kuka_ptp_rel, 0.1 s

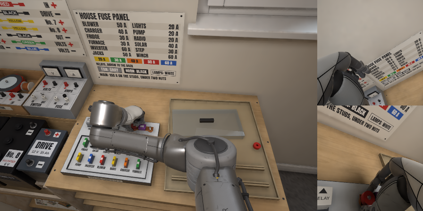R joints 58 20 -78 78 28 -90 113, 701 -54 56, -1 0 -100, 79 -61 0, 13, tips 15 31 134, 18 73 136, 7 47 73, -11 44 65. L joints 98 41 -49 94 69 -105 66, 688 70 619, 0 0 -100, -100 0 0, 104, tips 9 10 133, 25 -112 135, 7 -113 135, -11 -113 131. Torso joints 837. Base. Camera 257 -187 711, 65 4 -76, 2 -100 -3

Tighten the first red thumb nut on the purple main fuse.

R: PTP_REL {A1 -0.06, A2 0.26, A3 -0.22, A4 0.36, A5 -0.35, A6 0.42, A7 -0.28}
R: GRIP(14.6)
